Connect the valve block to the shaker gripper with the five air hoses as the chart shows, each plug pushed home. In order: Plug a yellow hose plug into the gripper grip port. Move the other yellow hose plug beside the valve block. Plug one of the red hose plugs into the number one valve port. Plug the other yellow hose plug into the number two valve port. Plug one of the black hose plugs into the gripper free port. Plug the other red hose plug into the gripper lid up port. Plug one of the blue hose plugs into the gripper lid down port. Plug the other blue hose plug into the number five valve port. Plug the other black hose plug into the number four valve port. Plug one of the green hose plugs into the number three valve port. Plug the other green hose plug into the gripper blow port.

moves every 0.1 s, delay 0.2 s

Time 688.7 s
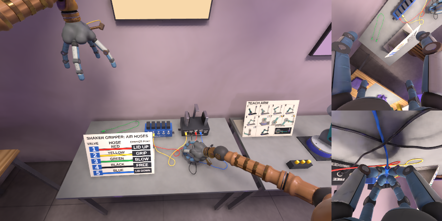C544 R536723382439565545421447471014t500481678i518502677m500514676r486500676e643635278 L411575411500600500600500503196t500610679i610500679m500390679r390500679e368533319

R497497501501501502500
hold
hold
hold
R498498501500502501500
R496496504500504501500
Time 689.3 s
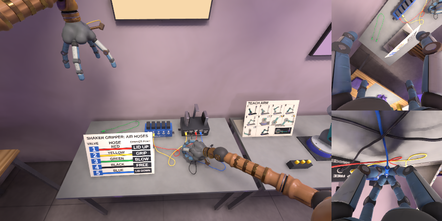C544 R535721384438561549422444471014t500481678i518502677m500514676r486500676e642637276 L411575411500600500600500503196t500610679i610500679m500390679r390500679e368533319

R494494508499506502500
R493493511499507503500
R493493511499508503500
R494493511499508503500
R494494511499508504500
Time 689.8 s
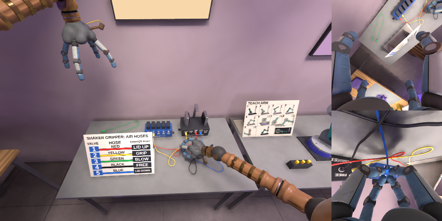C544 R533719388440560553422441478014t500481678i518502677m500514676r486500676e636645272 L411575411500600500600500503196t500610679i610500679m500390679r390500679e368533319

R493495510499509504500
R493495510500509503500
R494495510500508503500
R495495509499508504500
R496496508498508505500
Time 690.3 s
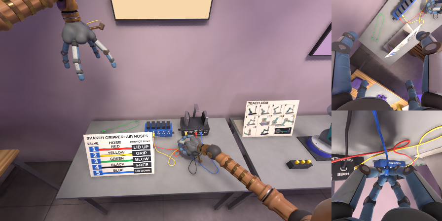C544 R529716395445557561424435492014t500481678i518502677m500514676r486500676e624657265 L411575411500600500600500503196t500610679i610500679m500390679r390500679e368533319

R496496508498507506500
R495496508497506506500
R496496508497506507500
R497496508497506507500
R498495508497506507500
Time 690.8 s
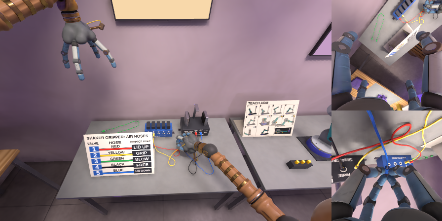C544 R526714401447554566432427506014t500481678i518502677m500514676r486500676e612664263 L411575411500600500600500503196t500610679i610500679m500390679r390500679e368533319

R497495507497505507500
R497495507497505507500
R497496507497506506500
R497496507497506507500
R498496507497506507500i497498499m500499500r501500500
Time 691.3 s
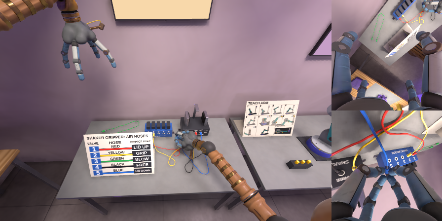C544 R525712405447552567442420516014t500481678i518502677m500514676r486500676e607667263 L411575411500600500600500503196t500610679i610500679m500390679r390500679e368533319

R499497508497506507500
R499497509497506507500
R497498509497506507500t500503499i496498499
R497499509497506506500
R497499509497505506500
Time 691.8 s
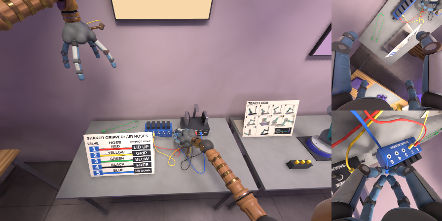C544 R524710411448549570456414527013t500481678i517502678m500513676r487500676e599670264 L411575411500600500600500503196t500610679i610500679m500390679r390500679e368533319

R498499510497505507500t500503498m500498500r501500500
R498499512496505508500t500502499i497499499r502500500
R498499513496504507500t500502499i497500498m500497499r503500499
R501499495502499498500t500497502i503500502m500503502r496500502
R503499488t500500501i499500500m500499500r501500500
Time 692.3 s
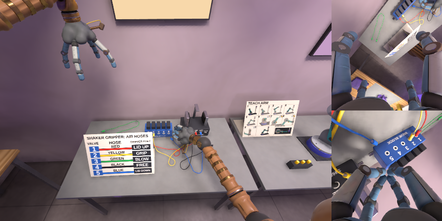C544 R522710417448547571471412537009t500484677i514500677m500513677r487500677e593671268 L411575411500600500600500503196t500610679i610500679m500390679r390500679e368533319

Rt500502499i496500498m500496498r503500498
Rr505500498
Ri496500498
Rt500501500
R500500497500499497500i498500499m500498499r501500499
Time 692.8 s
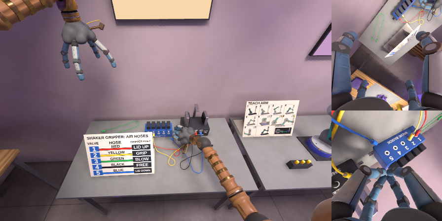C544 R522710416449547572469412535006t500486677i512500676m500512677r488500676e592672267 L411575410500600500600500503196t500610679i610500679m500390679r390500679e368532319

R499501495500498494500t500499501i502501501m500502501r498500501
R498502495500497493500t500497501i505501502m500506502r495500502
R498502495500497493500t500497501i505501502r495501502
R499502496500498493500t500498501
R498503495500498493500i502500501
